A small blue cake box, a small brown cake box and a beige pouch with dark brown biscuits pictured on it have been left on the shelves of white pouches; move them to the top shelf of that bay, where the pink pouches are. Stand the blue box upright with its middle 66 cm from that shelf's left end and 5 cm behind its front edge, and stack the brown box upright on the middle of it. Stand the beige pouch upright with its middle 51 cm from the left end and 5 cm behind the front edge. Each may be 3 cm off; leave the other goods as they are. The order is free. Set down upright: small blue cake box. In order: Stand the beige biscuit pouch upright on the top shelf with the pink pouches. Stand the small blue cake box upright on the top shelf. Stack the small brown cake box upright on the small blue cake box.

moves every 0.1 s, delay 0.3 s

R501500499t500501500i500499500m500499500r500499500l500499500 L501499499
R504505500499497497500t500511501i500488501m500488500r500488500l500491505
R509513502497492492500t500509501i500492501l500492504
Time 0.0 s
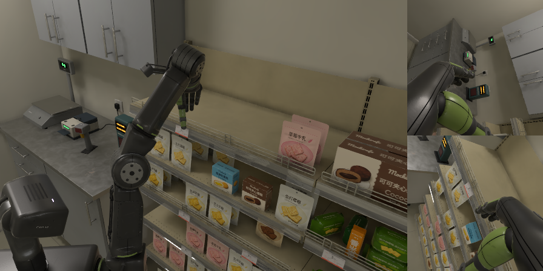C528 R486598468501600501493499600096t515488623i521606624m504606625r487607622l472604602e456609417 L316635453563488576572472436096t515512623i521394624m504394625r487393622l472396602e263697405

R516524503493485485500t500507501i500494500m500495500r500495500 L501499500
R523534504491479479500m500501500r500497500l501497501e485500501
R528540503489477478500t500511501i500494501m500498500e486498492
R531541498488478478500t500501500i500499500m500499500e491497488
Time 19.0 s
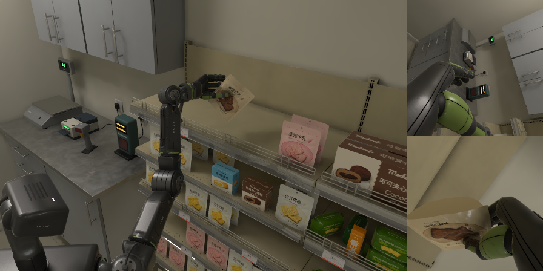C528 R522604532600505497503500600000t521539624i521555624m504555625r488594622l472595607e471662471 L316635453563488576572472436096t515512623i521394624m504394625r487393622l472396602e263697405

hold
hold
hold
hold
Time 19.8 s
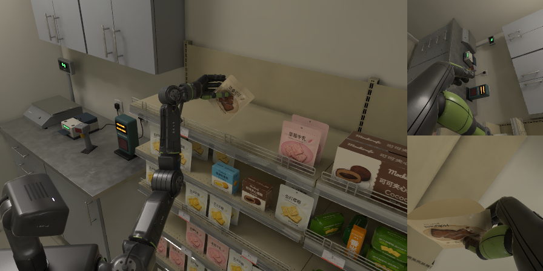C528 R522604532600505497503500600001t520539624i521555624m504555625r488594622l472595607e471662471 L316635453563488576572472436096t515512623i521394624m504394625r487393622l472396602e263697405

hold
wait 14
R505503494500503500500
R510507489500507501500
R516510484500510501500
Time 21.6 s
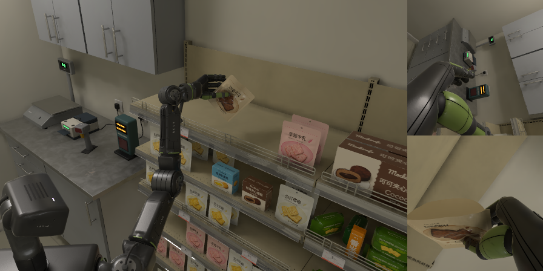C528 R522604532600505497503500600001t520539624i521555624m504555625r488594622l472595607e471662471 L316635453563488576572472436096t515512623i521394624m504394625r487393622l472396602e263697405

R520512481500513501500
R519515481500513501500
R515516483500512501500
R506516489501507500500
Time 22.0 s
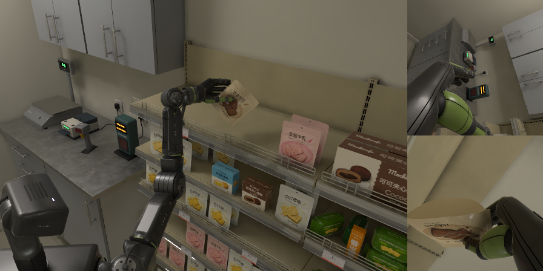C528 R527608527599506485515500599001t520539624i521555624m504555625r488594622l472595607e473664471 L316635453563488576572472436096t515512623i521394624m504394625r487393622l472396602e263697405

R497516496500503500500
R490513502500501501500
R486509505
R484506506501500502500
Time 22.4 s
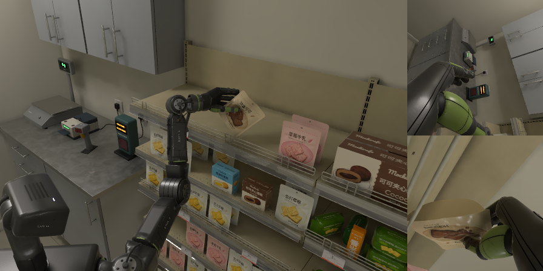C528 R531616521596507471529500596001t520539624i521555624m504555625r488594622l472595607e478672471 L316635453563488576572472436096t515512623i521394624m504394625r487393622l472396602e263697405

R485506507
R486506507501500502500
R488507506
R490508505500500502500
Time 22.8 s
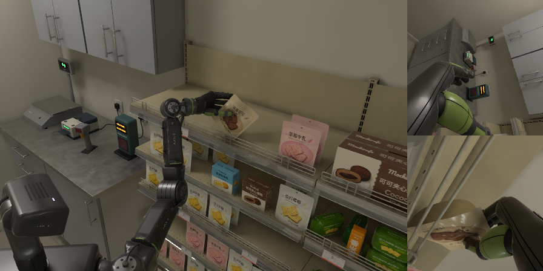C528 R525620524595509471529500596000t520539624i521555624m504555625r488594622l472595607e474674473 L316635453563488576572472436096t515512623i521394624m504394625r487393622l472396602e263697405

R491509504500500502500
R491508504501500502500
R492508504
R493507503500500501500
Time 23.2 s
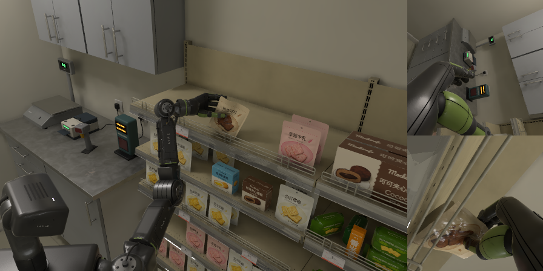C528 R519624527595512471529500596001t520539624i521554624m504555625r488594622l472595607e471675474 L316635453563488576572472436096t515512623i521394624m504394625r487393622l472396602e263697405

R495506502500500501500
R498503500
hold
hold
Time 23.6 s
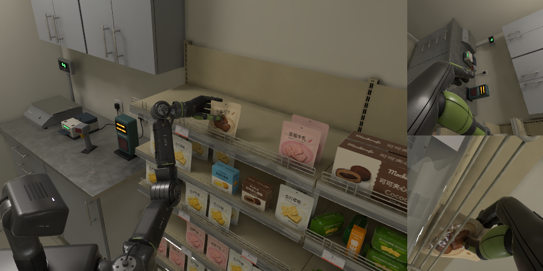C528 R516627529595513472529500596001t520538625i521553624m504554625r488594622l472595607e469676475 L316635453563488576572472436096t515512623i521394624m504394625r487393622l472396602e263697405

hold
hold
hold
hold
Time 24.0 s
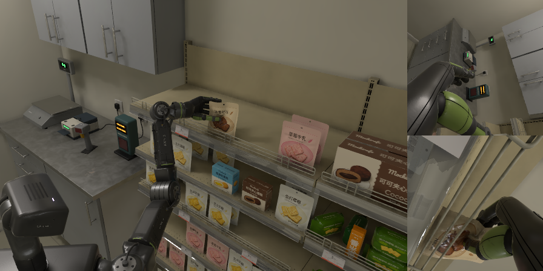C528 R516628529595514471529500596002t520537625i521553623m504554625r488594622l472595607e469677475 L316635453563488576572472436096t515512623i521394624m504394625r487393622l472396602e263697405

hold
hold
hold
hold
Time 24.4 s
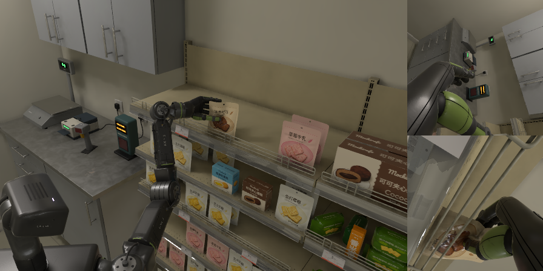C528 R516628529595514471529500596002t520537625i521553623m504554625r488594622l472595607e469677475 L316635453563488576572472436096t515512623i521394624m504394625r487393622l472396602e263697405

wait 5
Rt501508498i500497499
Rt500495501i501513503m500508502r500501500
Rt497468501i501543501m500531502r500509498l500504498
Rt495443493i500563492m500557494r500517495l499510495
Rt495439483i499561481m500558486r500528488l498523484
Rt497457480i499537483m501543482r500527485l498524481
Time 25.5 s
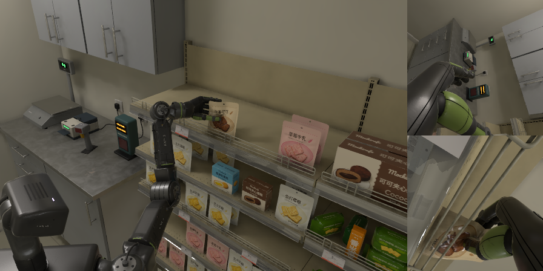C528 R516628529595514471529500596004t519536625i521554623m504556625r488594622l472595607e469677475 L316635453563488576572472436096t515512623i521394624m504394625r487393622l472396602e263697405

Ri500517490
Rt501493493m500510493r500509494
Rr500503498
Rt501499499i500500499l499504496
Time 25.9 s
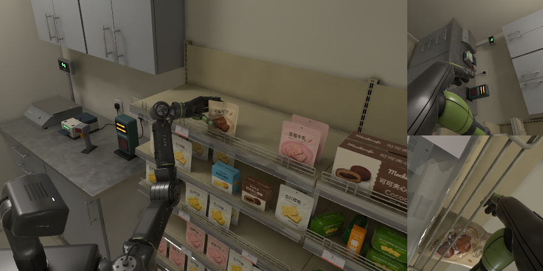C528 R516628529595514471529500596096t514471613i521625610m504621615r487622611l471614595e469677475 L316635453563488576572472436096t515512623i521394624m504394625r487393622l472396602e263697405

hold
Rl499504495
Rl499503496
hold
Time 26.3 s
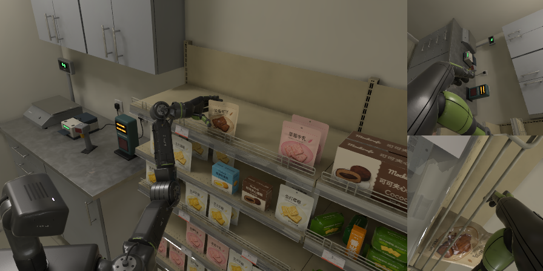C528 R516628529595514472529500596096t515464606i521630607m504630608r487631605l471620589e469677475 L316635453563488576572472436096t515512623i521394624m504394625r487393622l472396602e263697405

hold
R492497496t500503503i500495504m500495504r500495504l501495506
R482494494t500511509i500488510m500488510r500488510
R471491490t500508507i500499501m500499500r500495504l500499501
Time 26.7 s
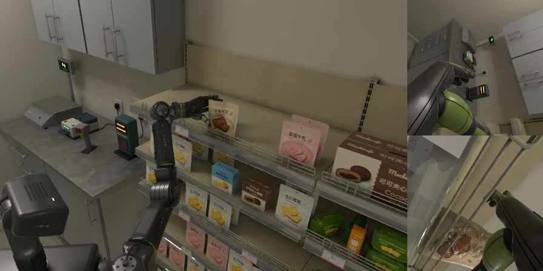C528 R516628529595514471529500596096t515464606i521630607m504631608r487631605l470623586e469677475 L316635453563488576572472436096t515512623i521394624m504394625r487393622l472396602e263697405

R463489486t501513508i499495503m500497500r500496503l501500500
R461489483t501500500i500496503m500495503r500497502l501498502
R462490480t500498499i500497503m500497504r500496503
R463491478t500497499i500497503m500498504
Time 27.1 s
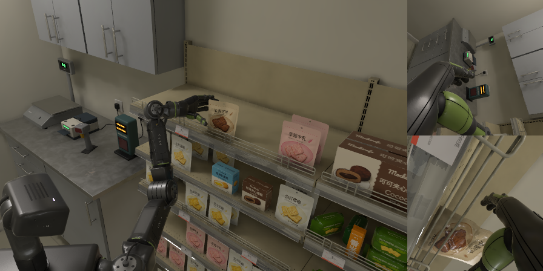C528 R508626528595514472529500596096t515471613i521622613m504623614r487622612l471617592e465676476 L316635453563488576572472436096t515512623i521394624m504394625r487393622l472396602e263697405

R465493477501500500500t500500501m500498502
R470496478504498498500t500503502
R477499481508495496500t500511505i500493503m500495502
R486503486511492494500t500502500i500499500m500499500
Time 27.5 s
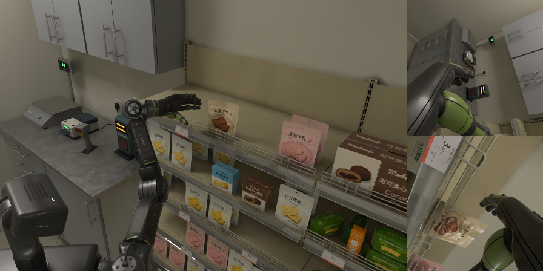C528 R489621519595513472528500596096t515473615i521619616m504621617r487619614l472615594e456675477 L315635453563488576572472436096t515512623i521394624m504394625r487393622l472396602e263697405

R493506491512491493500t500499499e510527501
R497509494512489493500i500503499e514528499
R498511495510487494500
R498513495508485494500
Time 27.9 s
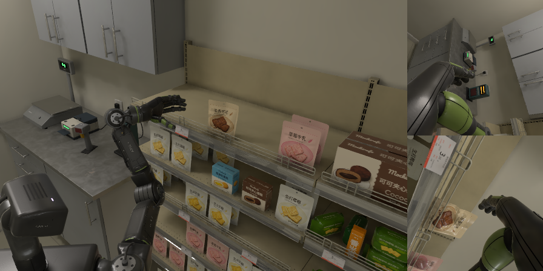C528 R479621512598509483518485597096t515479617i521615618m504617618r487619614l472615594e457684477 L315635453563488576572472436096t515512623i521394624m504394625r487393622l472396602e263697405

R499515495507484495500
R501517497505484496500
R502518498503483496500
R504519499501482497500
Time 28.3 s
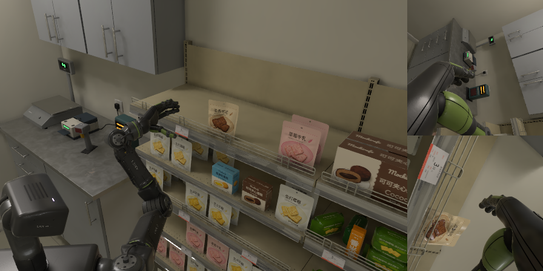C528 R478626512600501502499472596096t515476616i521618617m504618618r487619614l472615594e462694476 L316635453563488576572472436096t515512623i521394624m504394625r487393622l472396602e263697405

R506520500499482498500
R507522500497483498500
R508523500496483498500
R510524501494483499500
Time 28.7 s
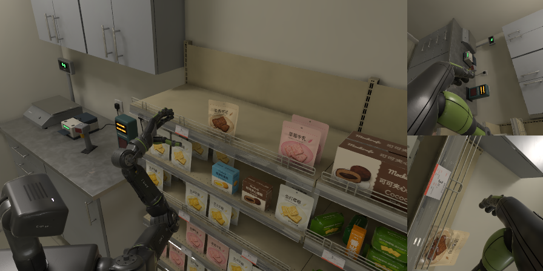C528 R477634512596495528472468590096t515476616i521617617m504618618r487619614l472615594e468708472 L315635453564488576572472436096t515512623i521394624m504394625r487393622l472396602e263697405

R512525500493483500500
R515527498491484501500
R518528497490485502500
R522530494489486503500
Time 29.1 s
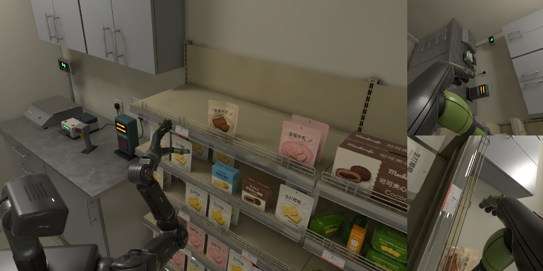C528 R480644514585494553448474581096t515476616i521617617m504618618r487619614l472615594e476719465 L316635453564488576572472436096t515512623i521394624m504394625r487393622l472396602e263697405

R526532491487487504500
R531534487485489504500e517511481
R533534484485492505500
R532533483485496505500
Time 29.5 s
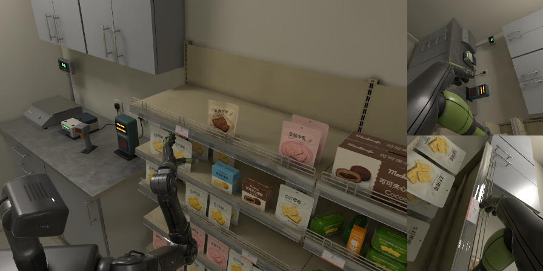C528 R488659513568507573429485569096t515476616i521617617m504618618r487619614l472615594e487729454 L316635453564488576572472436096t515512623i521394624m504394625r487393622l472396602e263697405

R529530482485499504500e520503480
R523524484487500503500e523501477
R518517487490501503500e523499477
R512511491493501502500e517500483
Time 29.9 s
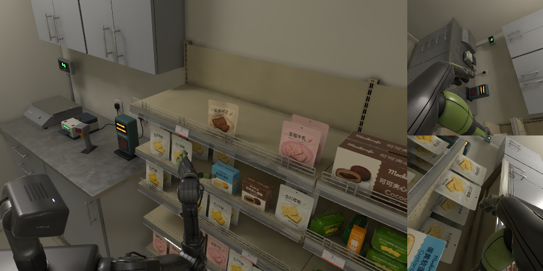C528 R500673507560526576423493563096t515476616i521617617m504618618r487619614l472615594e492732448 L316635453564488576572472436096t515512623i521394624m504394625r487393622l472396602e263697405

R507507495496501501500e511499489
Re506499494
hold
hold
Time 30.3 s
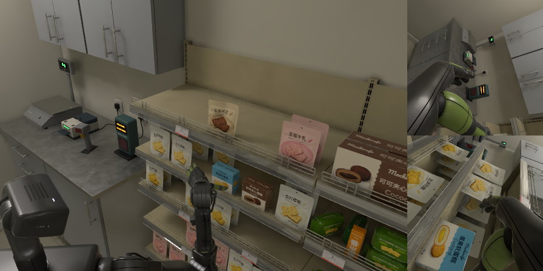C528 R508682501559539571423500564096t515476616i521617617m504618618r487619614l472615594e501732438 L316635453564488576572472436096t515512623i521394624m504394625r487393622l472396602e263697405

R500499499
hold
hold
R505502505
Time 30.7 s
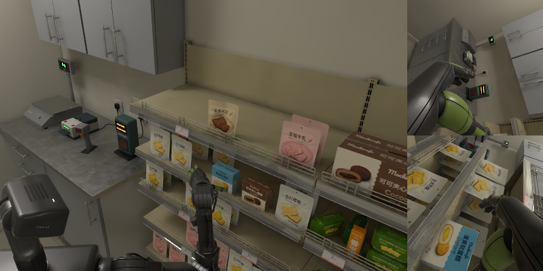C528 R509683501559541570423500564096t515476616i521617617m504618618r487619614l472615594e502732437 L316635453563488576572472436096t515512623i521394624m504394625r487393622l472396602e263697405

R511506513
R517509521
R520511525
R520510524
R518507521
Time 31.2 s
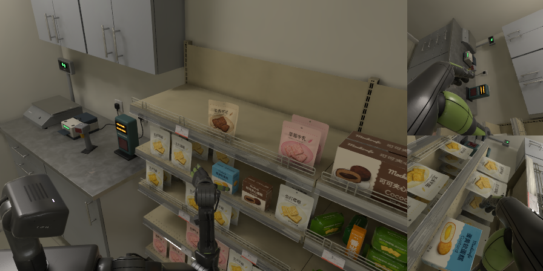C528 R512685505559541570423500564096t515476616i521617617m504618618r487619614l472615594e502732437 L316635453563488576572472436096t515512623i521394624m504394625r487393622l472396602e263697405

R516504519
R514504516e498497505
R510502511
R506501506
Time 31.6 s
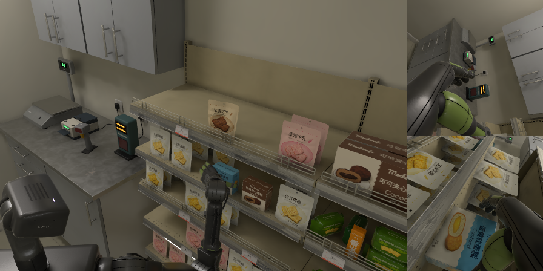C528 R520689516559541570423500564096t515476616i521617617m504618618r487619614l472615594e502732437 L316635453563488576572472436096t515512623i521394624m504394625r487393622l472396602e263697405

R503500502
hold
hold
hold
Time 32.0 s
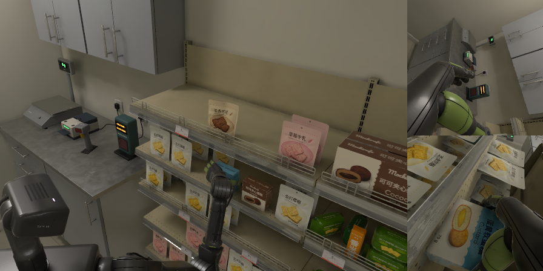C528 R524691520559541570423500564096t515476616i521617617m504618618r487619614l472615594e502731438 L316635453563488576572472436096t515512623i521394624m504394625r487393622l472396602e263697405

hold
hold
R499499499
hold
R499499499
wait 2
Rt500502502i500494504m500495504r500495504l500494504
Rt500512507i500488507m500489507r500489507l500489508
Ri500488507m500489507r500488507l500490508
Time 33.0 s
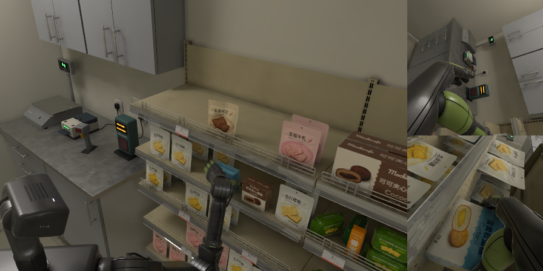C528 R524691520559541570423500564096t515476616i521617617m504618618r487619614l472615594e501731438 L316635453563488576572472436096t515512623i521394624m504394625r487393622l472396602e263697405

Rt500510505i500487505m500488504r500487504l500490507
R500498499t500498498i500498500m500488501r500488501l500491505
R498491497t500494496m500488500r500487500l500491505
R495485492t500503501i500501500m500501500r500498500l500499500
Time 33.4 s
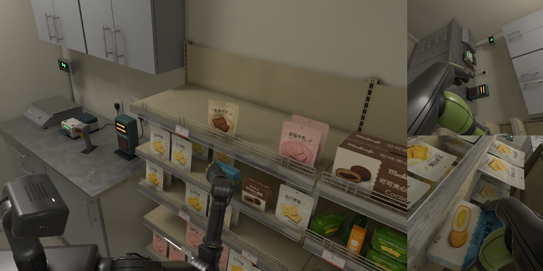C528 R524691520559541570423500564096t515483621i521608623m504606625r487606621l472603603e501731438 L316635453563488576572472436096t515512623i521394624m504394625r487393622l472396602e263697405

R485484480t499517507i500496502m500501501l500502499
R476488470500499500500t499524508i500492503m500500501
R471490464t499523506i500491503m500497500e498505497
R470490463t499520504m500495500e500502498
